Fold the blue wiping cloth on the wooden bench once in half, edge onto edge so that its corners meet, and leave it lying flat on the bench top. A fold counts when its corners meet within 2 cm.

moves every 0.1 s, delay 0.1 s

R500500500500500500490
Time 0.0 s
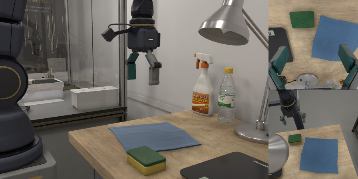C510 R502519415500600500448500585096e451431369

R499504501500503500500
R497510503500507500481
R496516505500512500500
R495520506500515500473
R494521506500516500500
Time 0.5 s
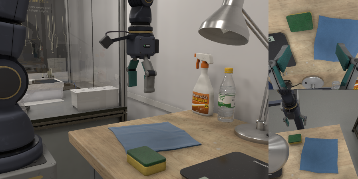C510 R500527417500600500465500594075e453431372

R494522506500516500477
R495522506500517500500
R495522506500517500486
R495522506501516500500
R495523505501516500484
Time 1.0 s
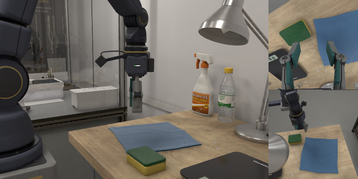C510 R497538420500600500494500600048e458434378

R496523505500517500500
R496523505500516500490
R496523504500516500500
R497523503500516499500
R498522503500516499500
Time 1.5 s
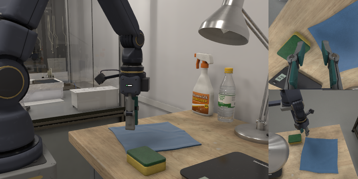C510 R495552423500600500528500596034e462438387

R498521503500515500500
R498518501501513500500
R499514501501510500500
R499508501500506500500
R500503500
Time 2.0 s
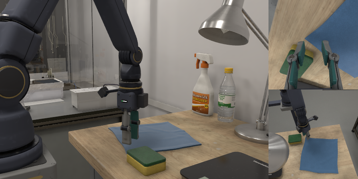C510 R494560423500600500546500589034e465442393

hold
hold
R500501500
R500507500
R499513499
R499515499
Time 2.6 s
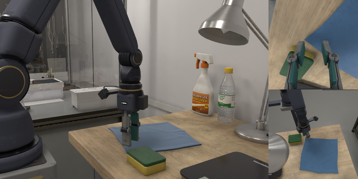C510 R494563423500600500546500589034e466443395

R500515499
R500512499
R500507499
R500503500
hold
